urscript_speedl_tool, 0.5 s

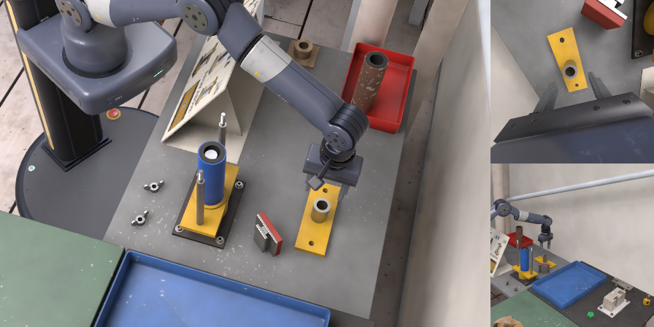R 247 1214 747, -1 100 0, -96 -1 28, 62. Base. Camera 2080, 5 83 55, 100 -6 0

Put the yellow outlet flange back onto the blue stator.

speedl(in_tool([-0.002, -0.005, 0.053, 0.00, 0.00, 0.00]), a=5)
rq_move(111)
set_base([0.000, 0.000, 0.000])
